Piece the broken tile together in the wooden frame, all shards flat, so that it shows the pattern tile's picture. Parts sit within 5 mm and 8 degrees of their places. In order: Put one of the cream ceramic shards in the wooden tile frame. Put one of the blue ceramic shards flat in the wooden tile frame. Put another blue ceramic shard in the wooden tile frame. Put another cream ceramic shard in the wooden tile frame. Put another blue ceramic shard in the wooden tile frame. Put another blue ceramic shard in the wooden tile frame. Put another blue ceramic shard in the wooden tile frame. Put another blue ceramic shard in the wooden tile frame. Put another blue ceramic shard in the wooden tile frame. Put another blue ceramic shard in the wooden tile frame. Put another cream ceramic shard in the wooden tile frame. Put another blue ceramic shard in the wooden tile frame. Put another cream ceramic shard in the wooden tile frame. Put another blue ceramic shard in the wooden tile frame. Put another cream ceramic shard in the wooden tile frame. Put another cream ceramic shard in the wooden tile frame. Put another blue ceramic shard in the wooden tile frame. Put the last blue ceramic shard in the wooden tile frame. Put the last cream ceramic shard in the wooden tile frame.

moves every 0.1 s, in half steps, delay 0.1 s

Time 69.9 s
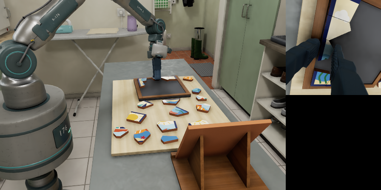C526 R516613530503597477513477404028e448496502

R504462493500502500524
R519462478500508500500
R538472461500514500500
R564486439502524501500
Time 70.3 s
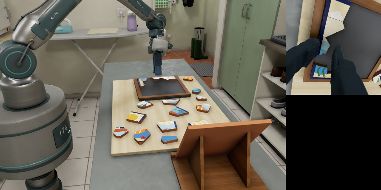C526 R517607530503597477512477403028e447494500

R583494422502532499500
R595498411502536499500
R595498409502538499500
R593500411502536499500
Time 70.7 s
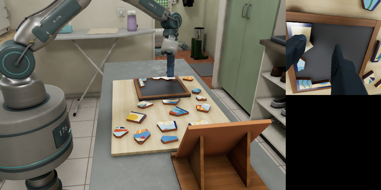C526 R533605515498598478491478403052e457500493

R589504416501534498500
R575512428501530498500
R558516444501524498500
R535514465501514498500
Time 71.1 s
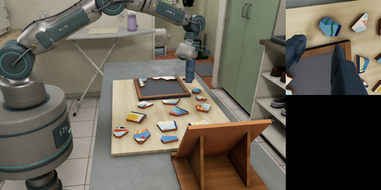C526 R550606500493598480470479407052e469514485

R516508482501506498500
R504502493
hold
hold
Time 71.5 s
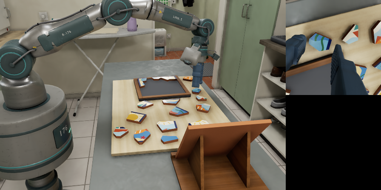C526 R557609494492598482461480410052e473521482

hold
hold
R496510499
R496522499
R496530499
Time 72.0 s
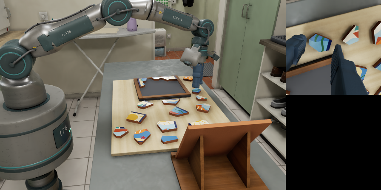C526 R557610494492598482461480410052e473521483

R499526498
R497518497500502500500
R497510497
R498504499
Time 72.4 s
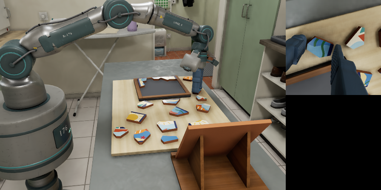C526 R557616494492598481461480410052e474524483

R498500501
hold
hold
R499496498500500500489
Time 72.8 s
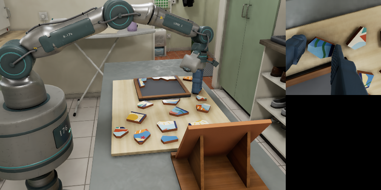C526 R557616495492598482461480410052e474525483

hold
hold
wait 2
R496496499500500500494
hold
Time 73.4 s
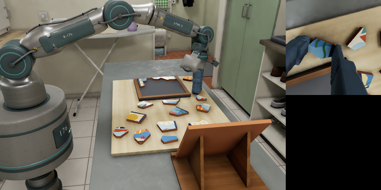C526 R557616494492598481461480410046e474525483

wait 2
R497486497
R497474497
R496456499
R491450502500504500500
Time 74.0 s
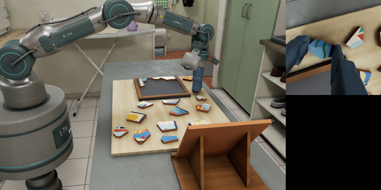C526 R557613494492598481461480410046e474524483

R480452511500522500500
R465464521500542500500
R446480534500568500500
R433490545502588501500
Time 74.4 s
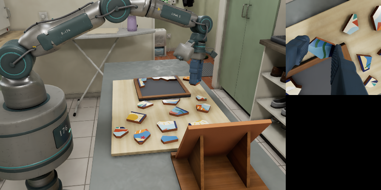C526 R553605498489598483444480420046e472519483

R424496553502600501500
R424496555504602501500
R425498557504604501500
R425498555504604501500
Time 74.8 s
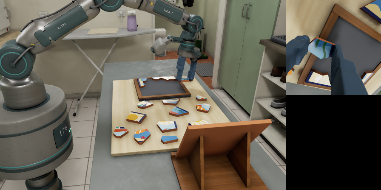C526 R538605508481598494405480475046e466509485

R425496557504604501500
R425496555504602501500
R427496556504602501500
R430498554504602501500
